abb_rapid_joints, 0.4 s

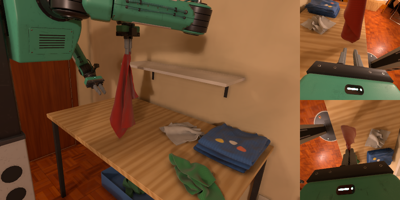R joints 83 31 -79 124 89 -100 2, 433 -71 493, 0 0 -100, 100 0 0, 3. L joints 87 48 -146 107 28 24 24, 426 164 232, 0 -85 -53, -100 -1 1, 22. Torso joints 877. Base. Camera -223 -848 584, 69 65 -32, 69 -72 4
T_ROB_R: MoveAbsJ [83.3,30.6,-78.5,123.7,89.3,-100.0,2.4], vmax, fine, tool0;
T_ROB_R: g_MoveTo 2.6;
T_ROB_L: MoveAbsJ [87.4,47.9,-146.1,106.9,28.1,23.9,23.7], vmax, fine, tool0;
T_ROB_L: g_MoveTo 21.7;
Set_torso [877.3];
Set_base [0.0,0.0,0.0];

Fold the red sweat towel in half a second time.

T_ROB_R: MoveAbsJ [83.3,30.7,-78.5,123.7,89.3,-99.9,2.2], vmax, fine, tool0;
T_ROB_R: g_MoveTo 0.0;
Set_base [0.0,-0.1,0.0];
